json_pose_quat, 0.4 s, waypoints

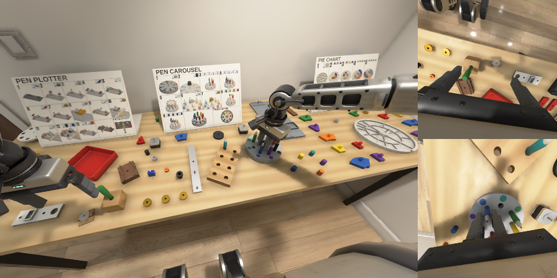R 442 -307 856, 0 0 -100, 91 42 0, 21. L 331 297 922, 0 0 -100, 0 100 0, 110. Base. Head -12 45. Camera 120 -17 1269, 69 -15 -71, -21 -98 0
{"right": {"position": [0.442, -0.307, 0.856], "rotation": [0.001, 0.541, 0.841, 0.002], "gripper": 0.021}, "left": {"position": [0.331, 0.297, 0.922], "rotation": [0.000, 0.000, 1.000, 0.000], "gripper": 0.110}, "base": [0.000, 0.000, 0.000], "head": [-0.210, 0.787]}

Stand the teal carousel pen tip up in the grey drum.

{"right": {"position": [0.460, -0.263, 0.906]}}
